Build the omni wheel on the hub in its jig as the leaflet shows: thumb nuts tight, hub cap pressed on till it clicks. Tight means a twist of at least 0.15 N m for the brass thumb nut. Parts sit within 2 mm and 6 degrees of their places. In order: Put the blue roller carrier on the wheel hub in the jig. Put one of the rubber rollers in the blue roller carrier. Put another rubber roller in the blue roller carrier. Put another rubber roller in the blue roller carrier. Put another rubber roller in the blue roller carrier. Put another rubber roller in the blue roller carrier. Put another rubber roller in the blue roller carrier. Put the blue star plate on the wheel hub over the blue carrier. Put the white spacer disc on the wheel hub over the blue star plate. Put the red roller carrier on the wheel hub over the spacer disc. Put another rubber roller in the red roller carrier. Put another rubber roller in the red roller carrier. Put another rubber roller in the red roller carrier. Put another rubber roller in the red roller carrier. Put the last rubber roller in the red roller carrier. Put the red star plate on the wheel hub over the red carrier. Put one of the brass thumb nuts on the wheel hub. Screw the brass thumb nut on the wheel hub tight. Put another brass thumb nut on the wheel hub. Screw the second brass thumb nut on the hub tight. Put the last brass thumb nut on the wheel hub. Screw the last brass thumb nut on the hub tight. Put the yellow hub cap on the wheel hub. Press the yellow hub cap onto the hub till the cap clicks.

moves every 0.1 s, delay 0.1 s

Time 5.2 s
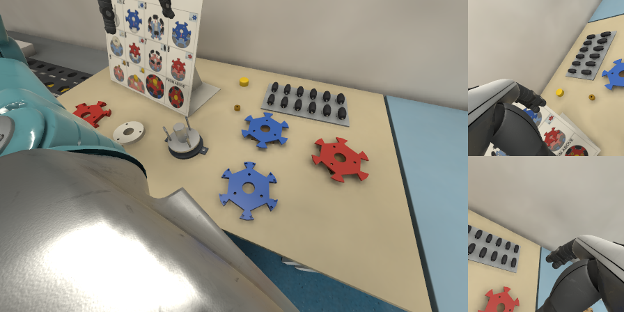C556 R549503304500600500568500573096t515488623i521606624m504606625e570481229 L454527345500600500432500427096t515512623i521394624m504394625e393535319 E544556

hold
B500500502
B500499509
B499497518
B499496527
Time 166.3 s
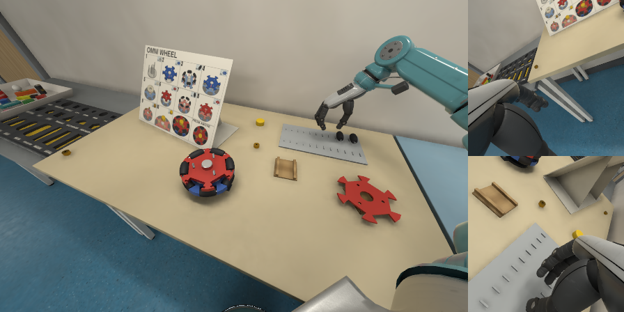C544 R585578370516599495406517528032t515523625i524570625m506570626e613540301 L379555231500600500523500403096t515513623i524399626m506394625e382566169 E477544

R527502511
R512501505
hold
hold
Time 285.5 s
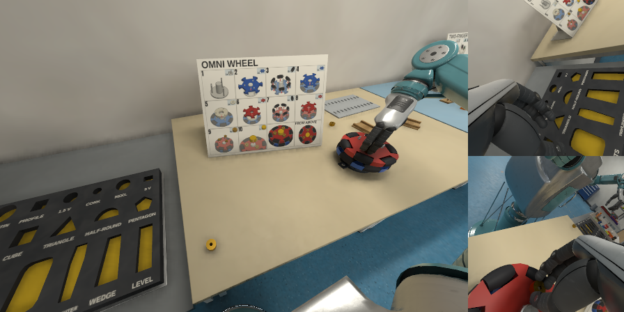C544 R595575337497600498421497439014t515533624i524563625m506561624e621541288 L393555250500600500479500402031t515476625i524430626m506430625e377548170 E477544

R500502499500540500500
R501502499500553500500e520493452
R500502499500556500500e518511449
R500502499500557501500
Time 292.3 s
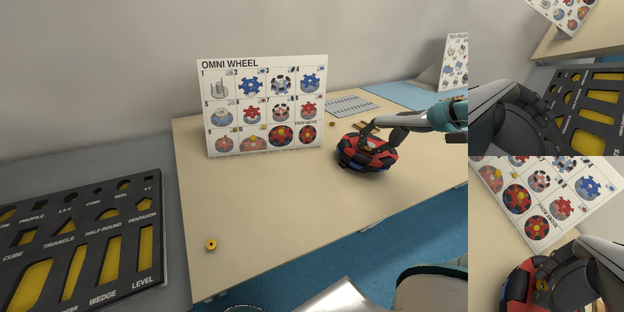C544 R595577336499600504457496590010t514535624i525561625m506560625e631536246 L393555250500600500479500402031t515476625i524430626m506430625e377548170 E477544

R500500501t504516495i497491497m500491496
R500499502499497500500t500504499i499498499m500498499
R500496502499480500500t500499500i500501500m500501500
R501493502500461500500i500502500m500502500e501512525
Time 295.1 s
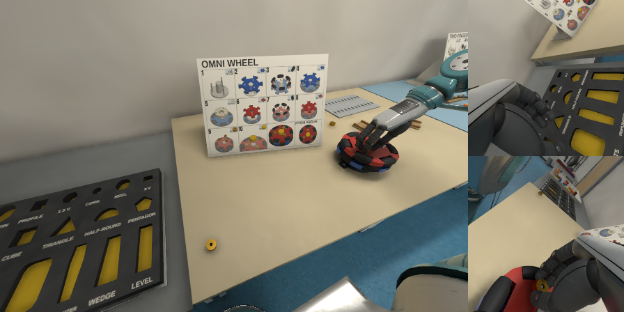C544 R595576337497600499401496486013t516534623i523562625m506562624e627540276 L393554250500600500479500402031t515476625i524430626m506430625e377548170 E477544

R499500500501532500500t501515495i499493498m500492497
R499500500500533500500
R499500500500533500500e506501468
R499500500501534500500t506517494i498493498m500491497
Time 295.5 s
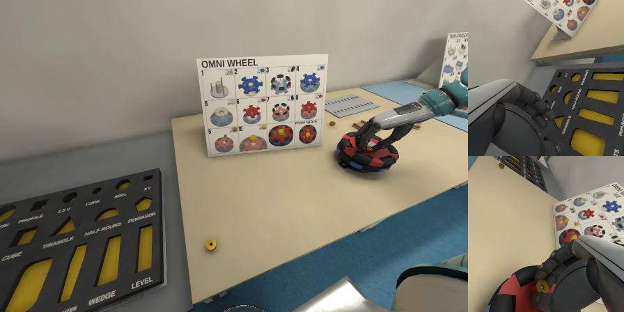C544 R595576337498600500405498531012t512534623i524560624m506561624e630540265 L393554250500600500479500402031t515476625i524430626m506430625e377548170 E477544

R500500500501534501500t507519493m500491496
R500500501500534501500t509521492i498492497m500489495
R500500501500534500500t509522492i498491497m499488495
R500500501501533500500
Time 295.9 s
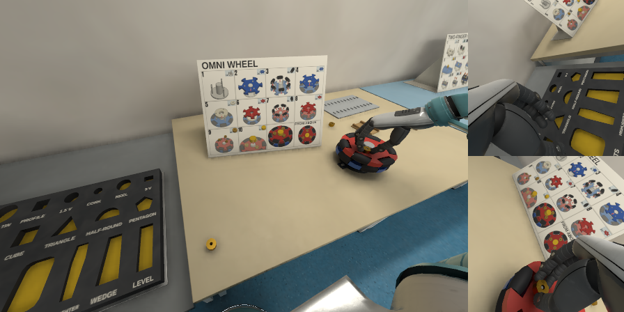C544 R595577337498600502430497571012t511534623i524560624m507561624e631539253 L392555250500600500479500402031t515476625i524430626m506430625e378548170 E477544

R500500501501527500500t510522492
R500499501500520501500e499495491
R499500500500511501500t511522491i498490496m500491495
hold
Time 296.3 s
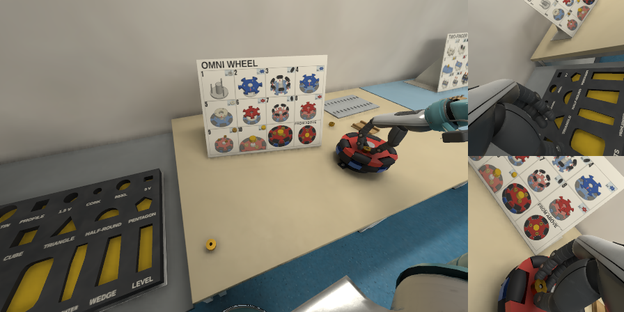C544 R595577337499600503458496591010t511535623i524561625m505558624e631535247 L393555250500600500479500402031t515476625i524430626m506430625e377548170 E477544

Rt512522491i497489495m500494497
hold
hold
hold
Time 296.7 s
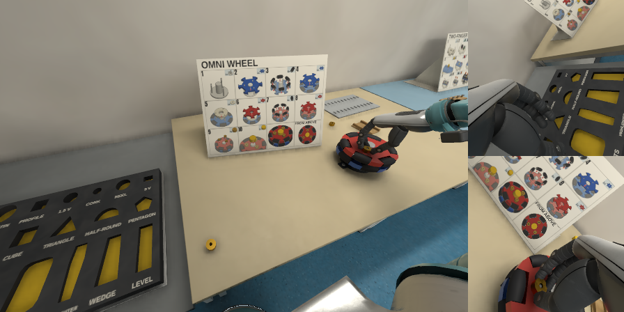C544 R595577337499600504460496591010t511535623i523562624m505558623e631535246 L393554250500600500479500402031t515476625i524430626m506430625e377548170 E477544

hold
R497499500499500500500t511520493i498488496m500494498
R496498500499497500500t505509497i499495498m500497499
R496495500499480500500t500499500i500501500m500500499
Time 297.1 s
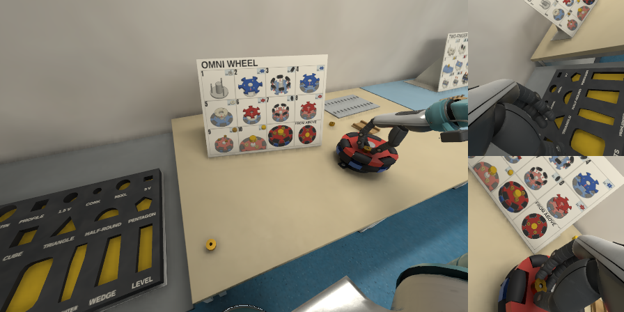C544 R595577337499600503460497591010t511535623i523562624m505558624e631535246 L393555250500600500479500402031t515476625i524430626m506430625e377548170 E477544

R497491500499462501500m500501500
R497491500499451501500t500499500i500502500m500502500e501516533
R498496500500447501500t500500499i500502500m500502500
R499500501500446501500t500497500i500504500m500504500
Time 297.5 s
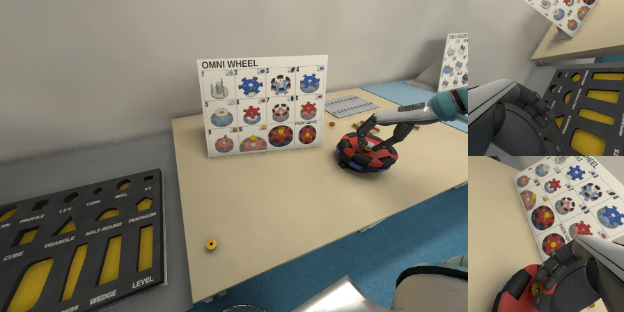C544 R595574337498600502425497566014t511532623i523563625m505559624e631539254 L393555250500600500479500402031t515476625i524430626m506430625e377548170 E477544

R500501501499447500500t500497500i500502500
R499501500499455500500i500499500
R499503500500466501500t502497500i500499500m500502500
R499504500500481501500t503497501i500500501m501503501
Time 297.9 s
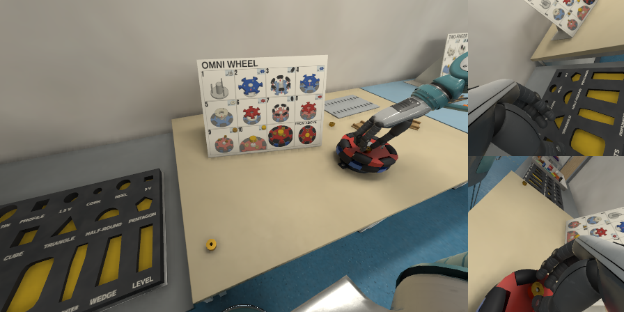C544 R594575337497600499400497496019t511530623i523565625m505563624e628540272 L392555250500600500479500402031t515476625i524430626m506430625e378548170 E477544

R500505500499492500500t503497501
Ri500501500
hold
hold
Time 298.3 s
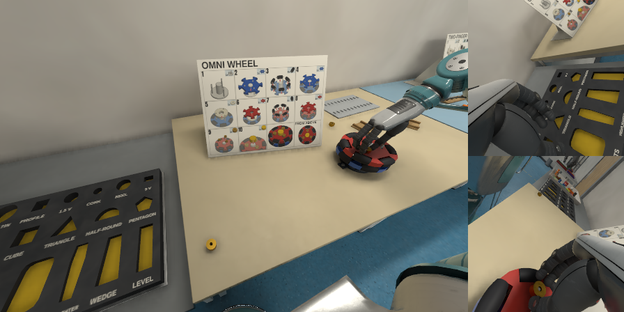C544 R594576337496600499401496484024t514527624i523566625m506566625e627540277 L392555250500600500479500402031t515476625i524430626m506430625e377548170 E477544

hold
hold
hold
Rt501504501i501497501m500497501
Rt501510501i501492501m500491501
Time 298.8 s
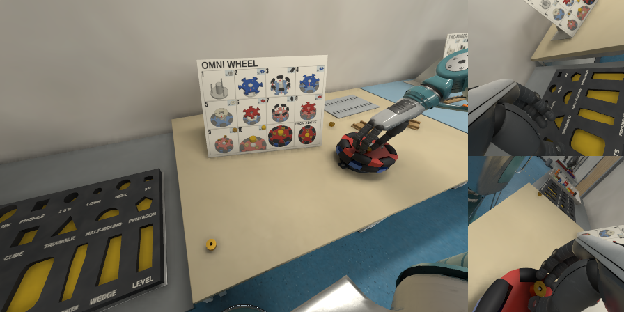C544 R594576337496600498401496484024t514527624i523566625m506566625e627540277 L392555250500600500479500402031t515476625i524430626m506430625e377548170 E477544

Rt501503500i501500500m500499500
Rt501510497i499497499m500497498
Rt502519493i498495497m500495496
Rt503525490i498490496m500491495
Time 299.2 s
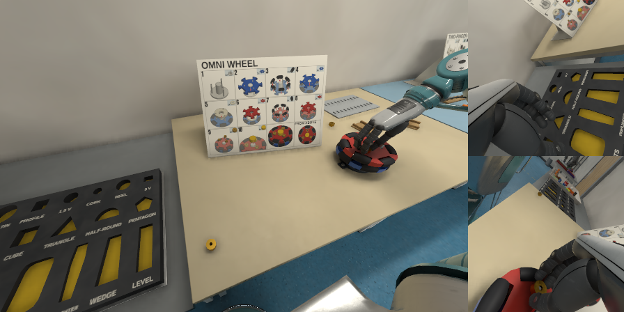C544 R595577337496600498401496484015t515531624i524562625m506561624e627540277 L392555250500600500479500402031t515476625i524430626m506430625e377548170 E477544

R499500500501505500500t503523491
R499500499501515500500t503524491i499490497m499490497
R500500499501523500500
R500500500501526500500i498490497
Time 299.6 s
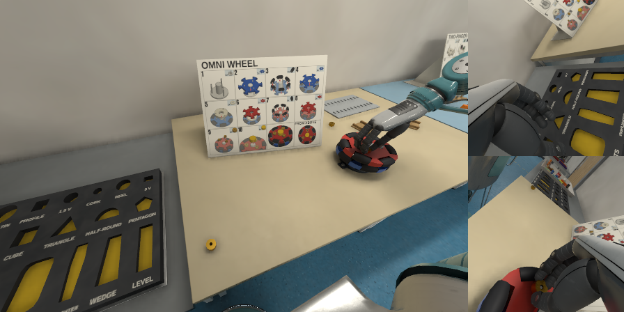C544 R595577337497600500400497493012t514533624i524561624m506561624e628540274 L392555250500600500479500402031t515476625i524430626m506430625e377548170 E477544

R499500500501527500500t506523491m500490496e506502473
R499500500500527500500
R499500500500524501500
R500500500500519501500
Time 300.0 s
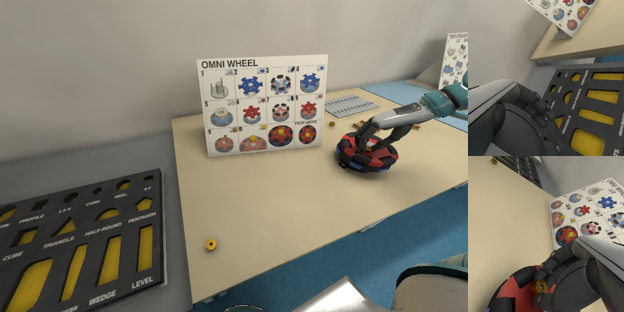C544 R595576337497600501406497535011t510534623i524560624m506560625e630540263 L393555250500600500479500402031t515476625i524430626m506430625e377548170 E477544

R499499499500512500500t511523492m500490495
R499499499500506500500
hold
Rt512522491i498490496
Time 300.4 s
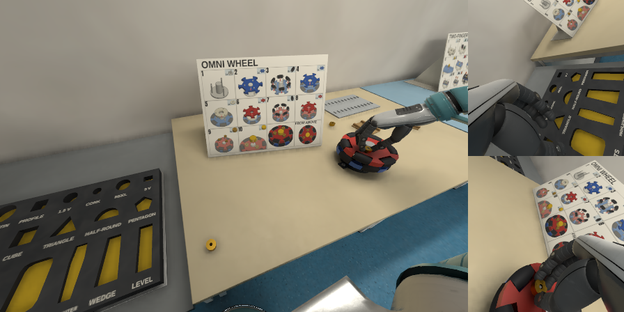C544 R595576337497600502413496549010t509535623i524560625m506559624e631539258 L393555250500600500479500402031t515476625i524430626m506430625e377548170 E477544

hold
Rt511518493i498491497m499492496
Rt504507498i499497499m500497499
R499498499t500499500i499500500m500501500
R499498499t500499500i500501500
R499497499t500499500i500502500m500502500
R499494499t501499500i500503500m500502500
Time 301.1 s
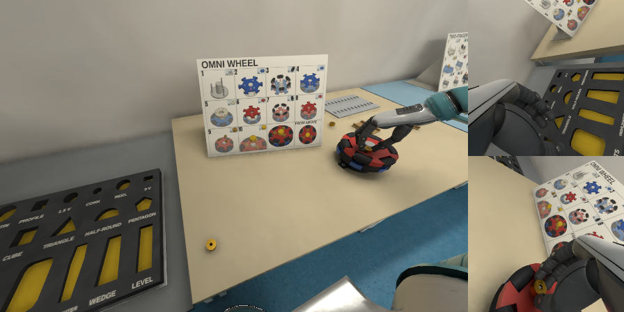C544 R595576337497600502413496549013t509533623i524562625m506560624e631539258 L393555250500600500479500402031t515476625i524430626m506430625e377548170 E477544

R500490499t502495500i500505500m500505500
R500486499t505491500i500507500m500509500
R499484499500499500500t505492501i500505501m500507501
R486489493500495500500t504496501
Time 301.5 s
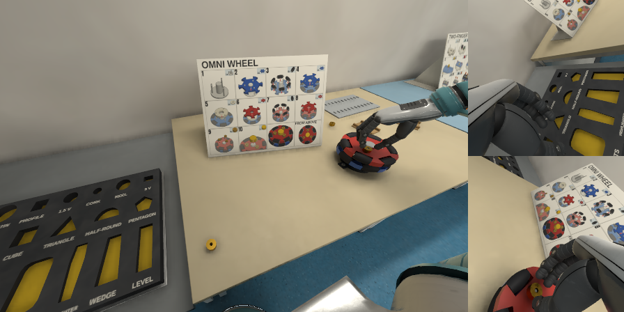C544 R595572337497600502413496549023t511528623i524567625m506566625e631539259 L393555250500600500479500402031t515476625i524430626m506430625e377548170 E477544

R471496484500489500500i499501500
R457501477500482500500
R449503474500476500500
R445505472500471500500
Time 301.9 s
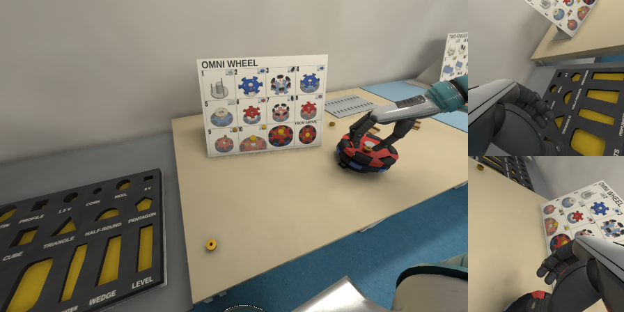C544 R584570331497600502406497535031t514524624i524570625m506570625e631539259 L393555250500600500479500402031t515476625i524430626m506430625e377548170 E477544

R445506472500468500500
R447506472499466500500
R449506473499465501500
R450506474499466501500
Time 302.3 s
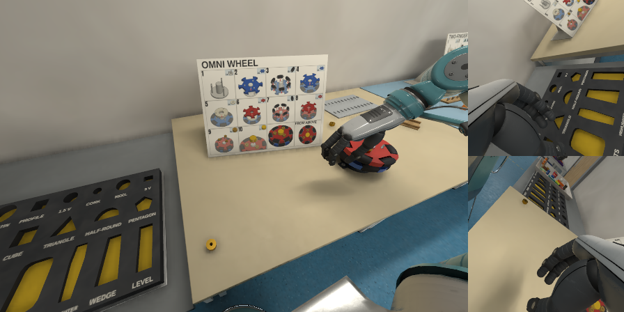C544 R562572319497600501400497492031t515524624i524570625m506570625e629539269 L393555250500600500479500402031t515476625i524430626m506430625e377548170 E477544

R451506474499466500500
R452505475500466500500
R453505476500466501500e466503555
R453505476499466501500e458500555
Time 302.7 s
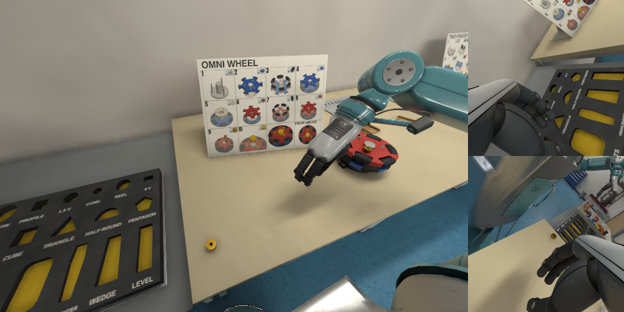C544 R542574308498600499416497445031t515524624i524570625m506570625e620541290 L393555250500600500479500402031t515476625i524430626m506430625e377548170 E477544

R452505475499466500500e450502555
R450506474500467500500e439503553
R449506474500467500500e429504548
R447505473500467501500e420503541
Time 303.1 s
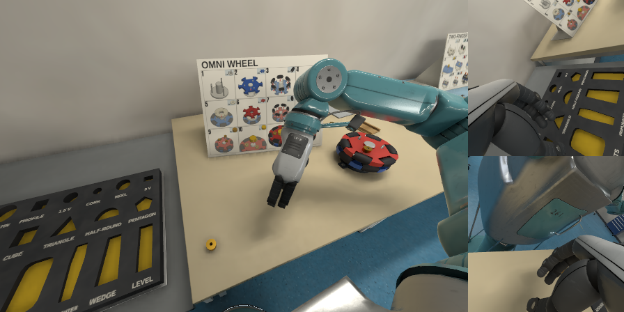C544 R522577297499600497452497412031t515524624i524570625m506570625e599541313 L393555250500600500479500402031t515476625i524430626m506430625e377548170 E477544

R445506471500467501500e414503531
R447506472500470501500e415503520
R451505473500475501500e422502509
R459505477500481500500e436502502
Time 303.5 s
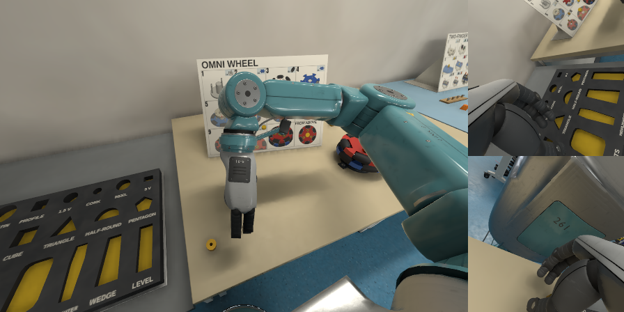C544 R502579287500600497492497400031t515524624i524570625m506570625e565542326 L393555250500600500479500402031t515476625i524430626m506430625e377548170 E477544

R468504483500486500500e451500497
R481502490500493501500
R493501496500498501500
hold
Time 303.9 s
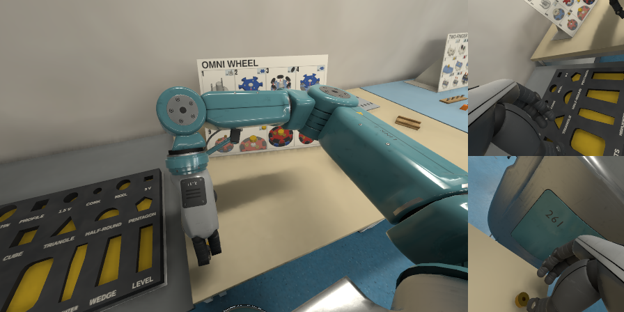C544 R486581278501600497518497402031t515524624i524570625m506570625e543543325 L393555250500600500479500402031t515476625i524430626m506430625e378548170 E477544

hold
hold
R500511501500502500500
R500522501499504501500
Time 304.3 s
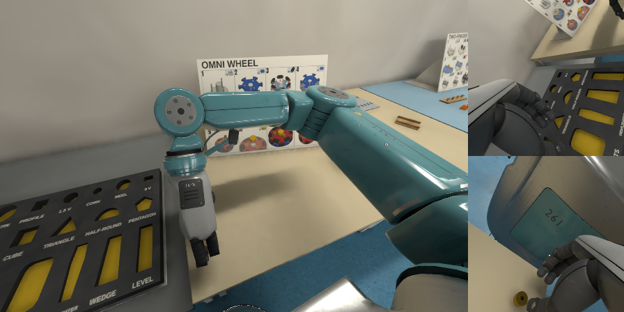C544 R486581278501600497518497402031t515524624i524570625m506570625e543543325 L393555250500600500479500402031t515476625i524430626m506430625e377548170 E477544

R500527501
R500524500500502500500
R500519500
R500514500
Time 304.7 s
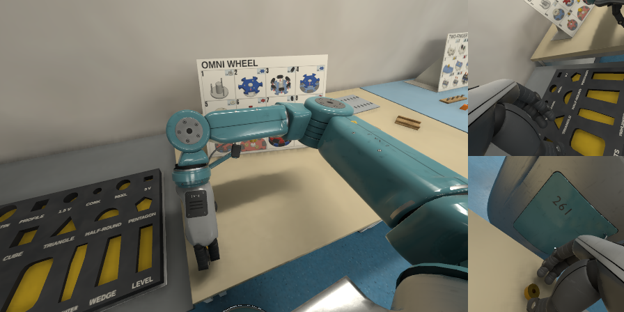C544 R486590279500600496514496401031t515524624i524570625m506570625e545549325 L393555250500600500479500402031t515476625i524430626m506430625e377548170 E477544

R500508500
hold
hold
R500501500t500506500i500496500m500494500
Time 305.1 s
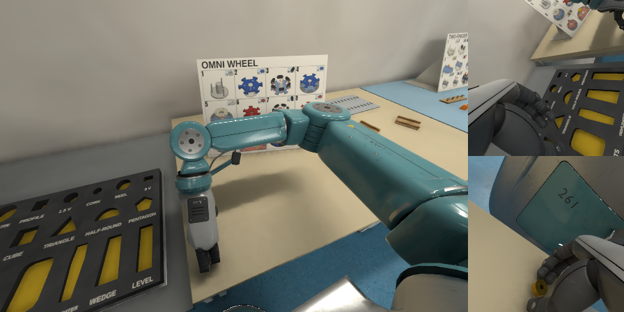C544 R486594279500600496514496401031t515524624i524570625m506570625e545551325 L393555250500600500479500402031t515476625i524430626m506430625e377548170 E477544

Rt500511500i500490500m500489500
Ri500489501m500492500
Rt500506499i500496500m500494499
Rt501502499m500498499
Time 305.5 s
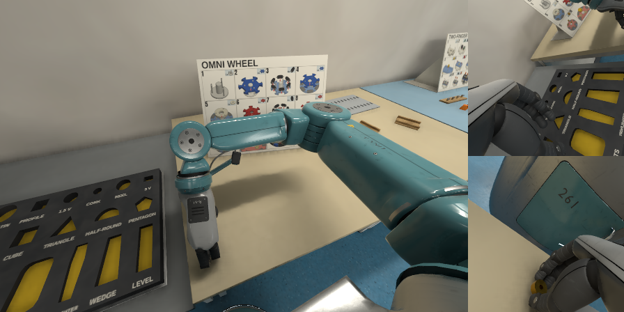C544 R486594279500600497514497401017t515530625i524562626m506562626e545551325 L393555250500600500479500402031t515476625i524430626m506430625e377548170 E477544

Rt501506498i500499499m500497499
Rt501510497i499497498m500496498
Rt501512497i499495499m500495498
Rt501510497i499496499e500505500
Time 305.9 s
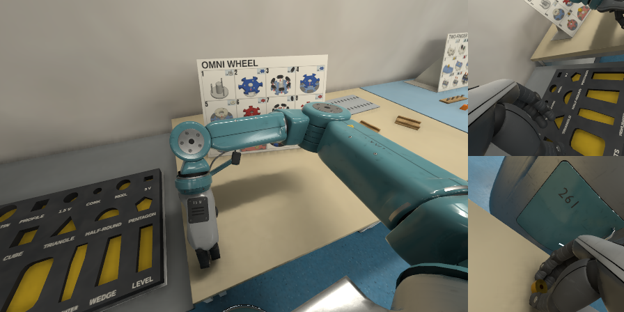C544 R486594279500600497514497401015t515531624i524562625m506561625e545551325 L393555250500600500479500402031t515476625i524430626m506430625e377548170 E477544

Re499519497
Re498531494
Rt501509498e496536491
Re494536489
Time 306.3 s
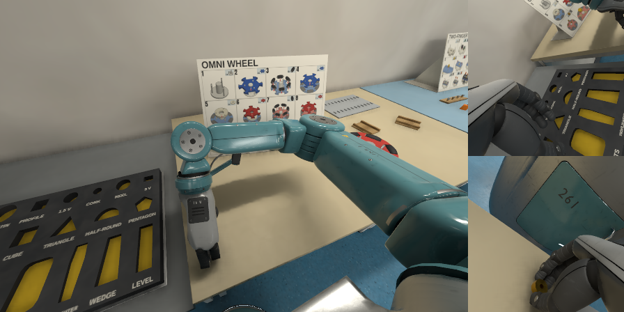C544 R486594279500600496514496401014t515532624i524562625m506561625e545558324 L393555250500600500479500402031t515476625i524430626m506430625e377548170 E477544

Re492536487
R500499500e492531487
R500490500e494509495
R503479501e500484506
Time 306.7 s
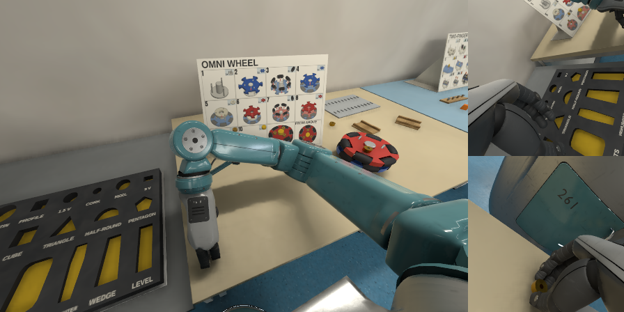C544 R486593278500600496514496401014t515532624i524562625m506561625e542572319 L393554250500600500479500402031t515476625i524430626m506430625e377548170 E477544

R512469505500502500500e512471513
R524467510500505500500e525475512
R538474514500507500500e541485508
R549485516500508500500e554494503
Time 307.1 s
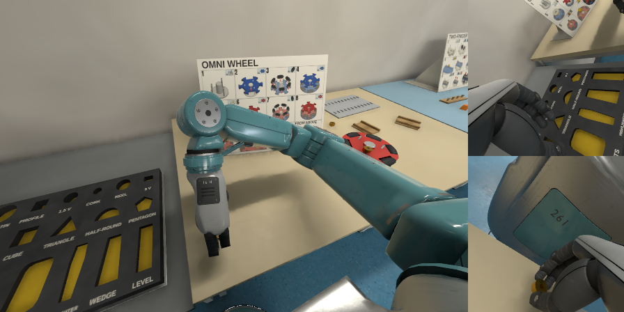C544 R493581281500600497509497400014t515532624i524562625m506561625e547564323 L393555250500600500479500402031t515476625i524430626m506430625e377548170 E477544

R554492517499509500500e563497498
R555495518499509499500e566496492
R554496518500510499500
R554496518500510499500
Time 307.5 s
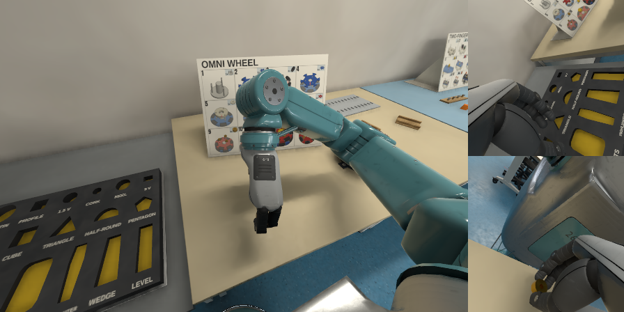C544 R515578289499600496496496400014t515532624i524562625m506561625e571561322 L393554250500600500479500402031t515476625i524430626m506430625e377548170 E477544

R555496518500511499500
R555497518500511499500
R554496519500512499500
R553495521500512500500
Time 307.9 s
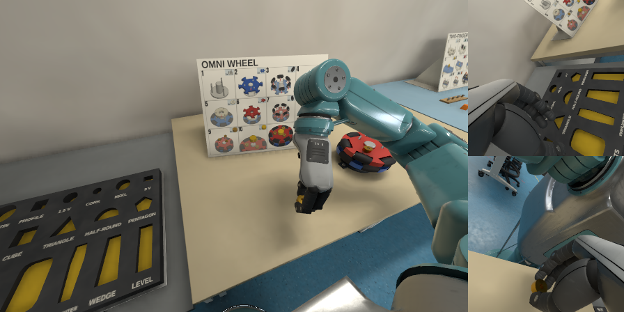C544 R534576295499600497482496402014t515532624i524562625m506561625e599557311 L393554250500600500479500402031t515476625i524430626m506430625e377548170 E477544

R552495524500512500500
R551494527500512499500
R549493529500512499500
R548493531500511499500
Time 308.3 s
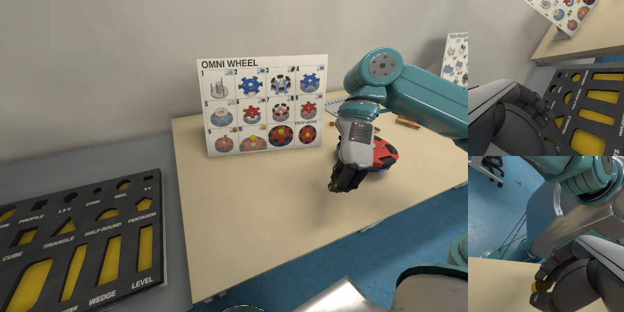C544 R558574307498600496463496407014t515532624i524562625m506561625e618546294 L393554250500600500479500402031t515476625i524430626m506430625e377548170 E477544

R547494532500511499500
R545495530500511499500
R532497521500508499500
R517498511501504499500
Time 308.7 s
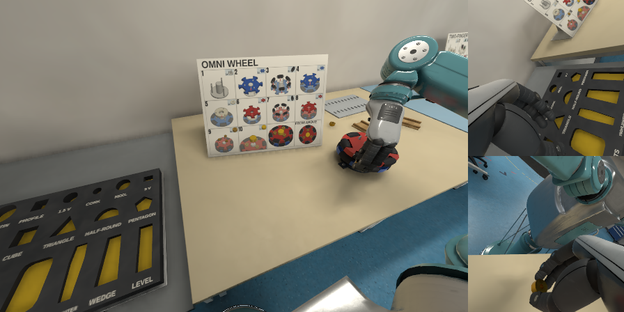C544 R575571318497600496450495413014t515532624i524562625m506561625e622540286 L393554250500600500479500402031t515476625i524430626m506430625e377548170 E477544

R507499506e500500501
R505499506
R506500506500501500500e500499500 Le500500500
R507500505500502499500
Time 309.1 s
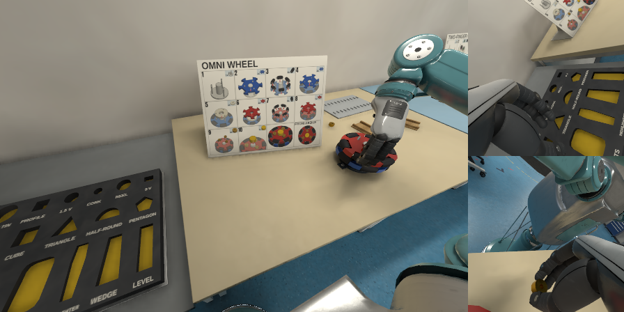C544 R581572323497600497447496415014t515532624i524562625m506561625e622541287 L392556251500600500479500402031t515476625i524430626m506430625e377549170 E477544

R506500505
R507499504500501500500e502498497 Le500496497
R507500504500502500500t500509497i499495498
R507499506e500490499 Le497508506
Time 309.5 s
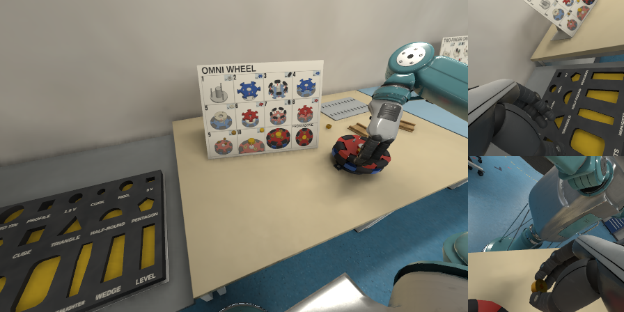C544 R583575326497600497445496417014t515532624i524562625m506561625e622541288 L392559252500600500479500402031t515476625i524430626m506430625e377550171 E477544

R507498505500501500500
R507499504500501500500e499489499 Le497505504
R507499505500502500500e499489499 Le497502502
R517500512500504500500e497486500 Le496504503
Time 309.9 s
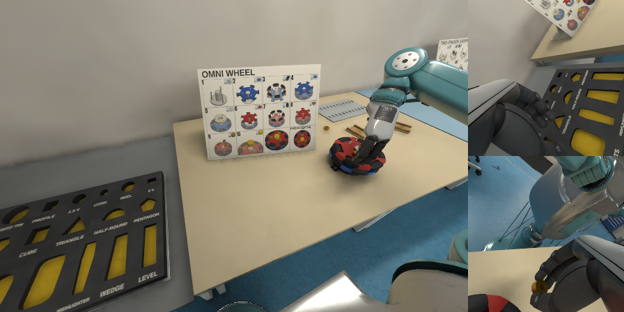C544 R585578329498600497444496418014t514532624i523561625m506561625e621542289 L391562254500600500479500402031t515476625i524430626m506430625e377555173 E477544

R535498523500507500500e495485507
R552498533500510500500
R568495541501513499500e488473517
R575495541502514498500e486471517
